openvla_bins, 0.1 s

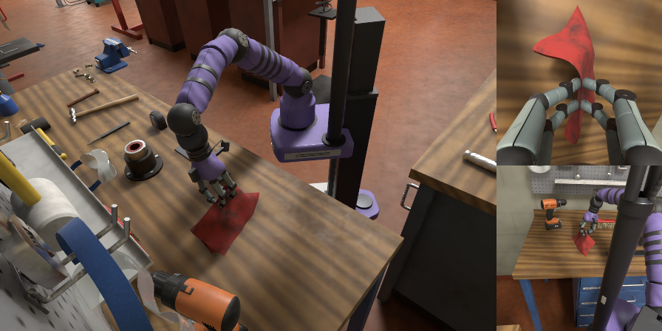R -71 92 865, 31 79 54, 75 14 -65, 0, tips 18 -3 146, 18 12 146, -18 7 146, -18 -7 146. Camera 1618, -11 -72 -68

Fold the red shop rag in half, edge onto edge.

121 130 131 135 120 135 1 128 128 128 128 128 128 128 128 128 128 128 128
